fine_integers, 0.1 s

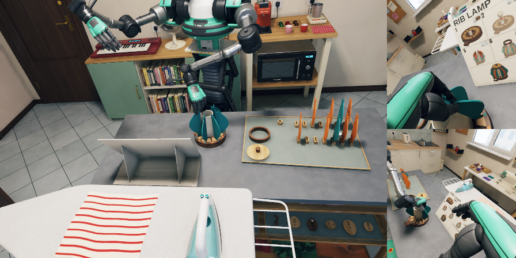R 533 -213 1339, -34 26 -90, 59 81 1, 96, tips 15 -12 123, 21 106 124, 4 106 125, -13 107 122, -28 104 102. L 486 137 975, 8 4 -100, -67 -74 -8, 0, tips 16 -39 125, 16 -54 126, 7 -44 66, -10 -41 59, -21 -41 54. Base. Camera 1414 710 1764, -65 -42 -63, -45 88 -13
53322,-21294,133852,-8417,-25847,-2008,9600,1496,-1201,12307,2109,10569,12422,398,10623,12529,-1252,10672,12161,-2813,10438,10221,48567,13737,97474,-28707,11060,-972,0,1582,-3925,12479,1625,-5383,12577,672,-4444,6589,-1021,-4148,5942,-2135,-4110,5375,0,0,0

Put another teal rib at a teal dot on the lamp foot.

53310,-21292,133857,-8417,-25849,-2009,9600,1493,-1193,12310,2113,10562,12425,394,10616,12531,-1256,10666,12164,-2815,10434,10224,48598,13716,97339,-28783,11080,-1112,0,1588,-4632,12277,1719,-4663,12355,673,-4445,6580,-956,-4106,6002,-2081,-4106,5358,3,-5,1
